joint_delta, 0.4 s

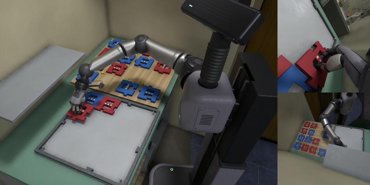R joints 99 39 63 74 -50 -43 -56, 586 -110 855, 10 -4 -99, 33 94 0, 10, tips 12 28 104, 20 50 104, 5 51 105, -9 36 47. Torso joints 713. Base. Camera 236 582 1655, 6 -72 -69, -100 -9 0

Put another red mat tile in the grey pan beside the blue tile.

R494498500497501504496490t503526489i497486494m500488494r500500500
